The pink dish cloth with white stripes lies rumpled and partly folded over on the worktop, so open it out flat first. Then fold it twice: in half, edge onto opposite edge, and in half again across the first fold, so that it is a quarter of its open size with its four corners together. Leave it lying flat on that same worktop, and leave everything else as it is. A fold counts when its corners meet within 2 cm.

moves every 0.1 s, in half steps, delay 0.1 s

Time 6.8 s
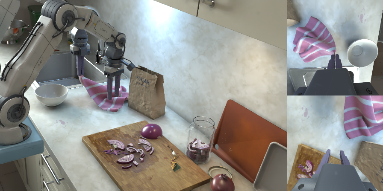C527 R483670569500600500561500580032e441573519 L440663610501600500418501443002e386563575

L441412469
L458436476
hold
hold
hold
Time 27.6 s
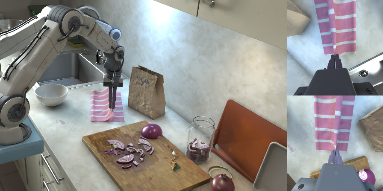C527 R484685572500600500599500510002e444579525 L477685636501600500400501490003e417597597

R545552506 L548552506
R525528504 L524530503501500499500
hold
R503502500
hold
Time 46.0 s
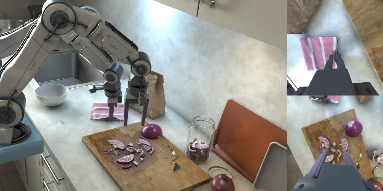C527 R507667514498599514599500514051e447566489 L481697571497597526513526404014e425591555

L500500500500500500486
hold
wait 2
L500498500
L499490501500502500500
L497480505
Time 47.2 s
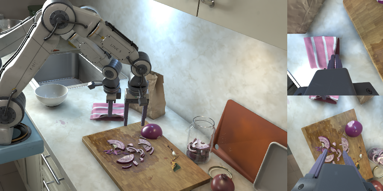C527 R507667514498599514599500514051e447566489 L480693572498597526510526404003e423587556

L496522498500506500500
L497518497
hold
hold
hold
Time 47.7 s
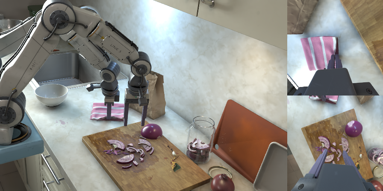C527 R507667514498599514599500514051e447566489 L479696571498597526506526404003e423588556

hold
L500500500500500500514
hold
hold
hold
L501492499494500500500
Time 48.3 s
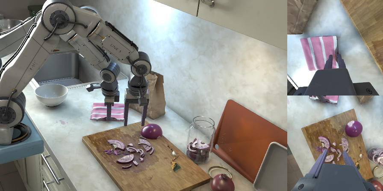C527 R507667514498599514599500514051e447566489 L479696571498597526506526404017e423588556

L503478497489500499500
L523470499480500499500
L552472505472498498500
L576482510466498498497
L586490512466498498500
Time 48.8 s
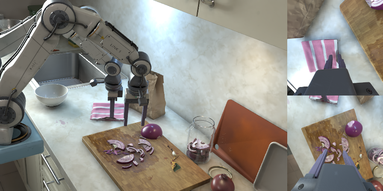C527 R507667514498599514599500514051e447566489 L484692571499599515507515401017e423587558

L573502510473498497500
L546518507
L520528504
L504528502497500500500
L499524501
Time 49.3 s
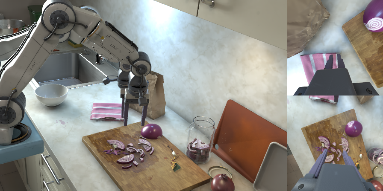C527 R507667514498599514599500514051e447566489 L495695573500600501508501400014e430599565

L496520501
L496516501
hold
L499494501
L497472500
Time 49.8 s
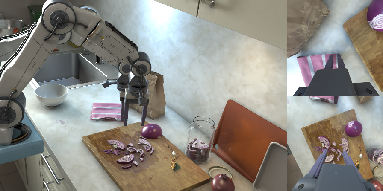C527 R507667514498599514599500514051e447566489 L494698573500600500508500400014e430599565

L493448504500500500512
L481424512
L465416523500500500508
L448416532
L434424543500500500505
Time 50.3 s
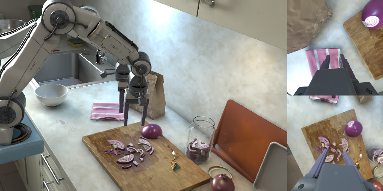C527 R507667514498599514599500514051e447566489 L491686576500600500508500400034e426592566

L420432552
L411438560500500500506
L407442561
L407444561499500501506
L406444562
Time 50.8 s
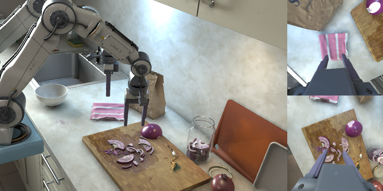C527 R507667514498599514599500514051e447566489 L474672586501600500508500400051e412577570

L422454553
L450470534
L478486514501500501500
L493496504
hold
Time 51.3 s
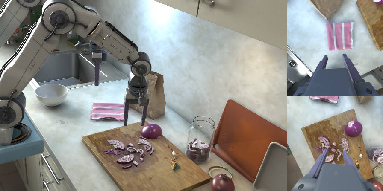C527 R507667514498599514599500514051e447566489 L462665594500600500508500400051e400569572

hold
hold
hold
hold
hold
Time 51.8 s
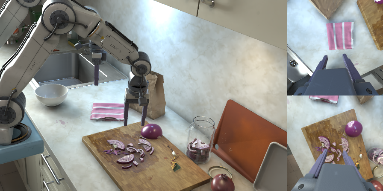C527 R507667514498599514599500514051e447566489 L462665594500600500508500400051e400569572

hold
hold
hold
hold
hold
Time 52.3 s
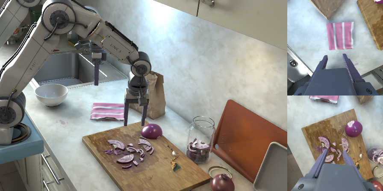C527 R507667514498599514599500514051e447566489 L462665594500600500508500400051e400569572

done
